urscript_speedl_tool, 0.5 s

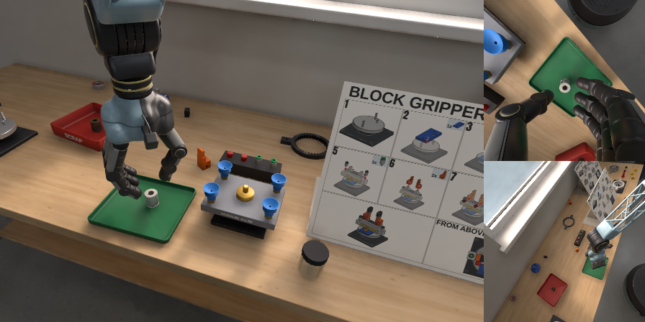R -159 390 447, 0 100 0, -91 0 -41, 37, tips 0 -32 176, 30 29 178, 0 29 178, -30 29 178. Camera 473, 4 61 79, 100 -6 0

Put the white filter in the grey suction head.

speedl(in_tool([0.002, 0.001, 0.058, 0.00, 0.00, 0.00]), a=5)
rq_move(191)
set_thumb([0.000, 0.000, 0.000])
set_index([0.000, 0.000, 0.000])
set_middle([0.000, 0.000, 0.000])
set_ring([0.000, 0.000, 0.000])
